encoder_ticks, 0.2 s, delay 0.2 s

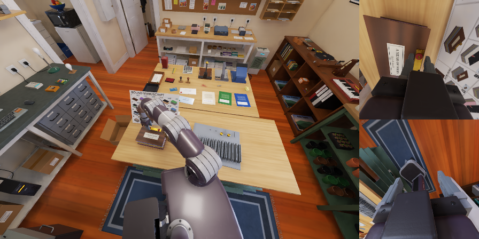R joints 50 9 23 119 0 28 -16, 253 -417 307, 1 -1 -100, -56 -83 0, 94. L joints 120 76 8 53 0 43 37, -201 647 99, 0 0 -100, 39 92 0, 29. Torso joints 909. Base. Head 80 53. Camera -49 75 922, 10 59 -80, 99 -17 0
2615,2147,2315,3404,2051,2366,1865,94,3411,2917,2134,2654,2052,2535,2468,29,909,0,0,2048,2959,2656

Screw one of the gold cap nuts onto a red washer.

2615,2148,2315,3403,2051,2367,1865,94,3332,2742,2223,2849,2056,2426,2535,36,909,0,0,2048,2958,2656
